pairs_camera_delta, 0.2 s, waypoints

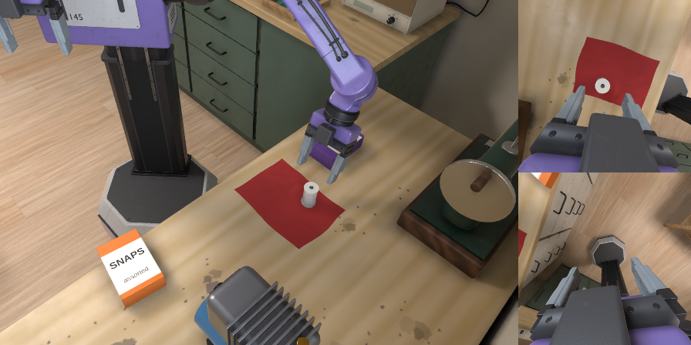R -418 -242 770, -4 65 75, -100 -4 -2, 94. L 128 -10 887, -26 79 55, -75 -52 40, 70. Camera 763, 4 -65 -75

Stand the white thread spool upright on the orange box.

R: position x=+0 y=+0 z=+0 | L: position x=-8 y=+13 z=-10 rotation rx=-1.2 ry=-0.5 rz=+0.4
